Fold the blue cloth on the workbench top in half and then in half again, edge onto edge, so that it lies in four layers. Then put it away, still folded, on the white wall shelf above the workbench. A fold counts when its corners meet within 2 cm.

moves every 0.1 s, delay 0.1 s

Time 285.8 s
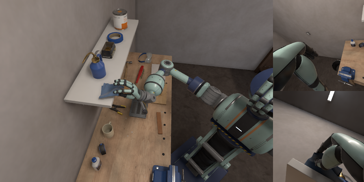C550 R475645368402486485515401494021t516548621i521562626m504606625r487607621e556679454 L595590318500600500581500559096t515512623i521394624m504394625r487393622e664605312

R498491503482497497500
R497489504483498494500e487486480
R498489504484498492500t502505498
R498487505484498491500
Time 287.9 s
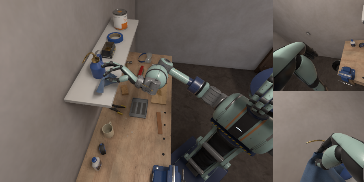C550 R466624375406523475466439571021t516548621i521562626m504606625r487607621e550662441 L595590318500600500581500559096t515512623i521394624m504394625r487393622e664605312

R497474506492497486500e497477478
R499482504495497491500
R501493503
hold
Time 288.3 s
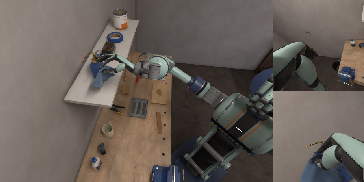C550 R465616377412535469454453575021t516548621i521562626m504606625r487607621e551656438 L595590318500600500581500559096t515512623i521394624m504394625r487393622e664604311

hold
hold
hold
hold
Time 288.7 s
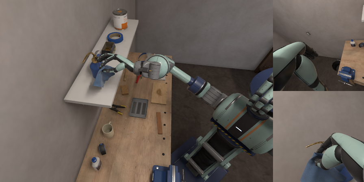C550 R465616377412535469455453575021t516548621i521562626m504606625r487607621e551656438 L595590318500600500581500559096t515512623i521394624m504394625r487393622e664604312

hold
R502500501
hold
hold
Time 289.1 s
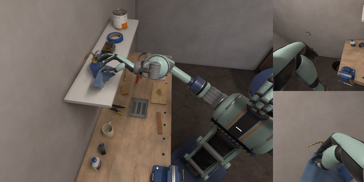C550 R465616377412535469455452575021t516548621i521562626m504606625r487607621e551656438 L595590318500600500581500559096t515512623i521394624m504394625r487393622e664604312

hold
hold
hold
hold
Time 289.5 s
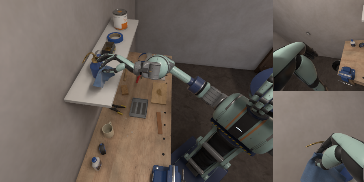C550 R465616377412535469455452575021t516548621i521562626m504606625r487607621e551656438 L595590318500600500581500559096t515512623i521394624m504394625r487393622e664604312

hold
hold
hold
hold
